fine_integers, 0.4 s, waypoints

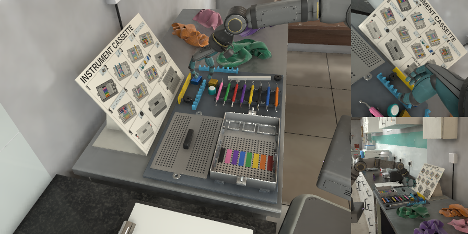R 605 102 108, -1 0 -100, 95 30 -1, 32, tips 13 17 104, 18 62 105, 3 62 105. Base. Camera 189 779 642, 48 -57 -67, -82 -56 -11
60519,10229,10753,-18547,-25258,128,3197,1281,1707,10431,1763,6153,10535,345,6174,10526,0,0,0

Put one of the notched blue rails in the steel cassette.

61603,10053,9537,-18603,-25313,105,3182,1281,1907,10431,1763,5953,10535,350,6122,10531,7,-2,0
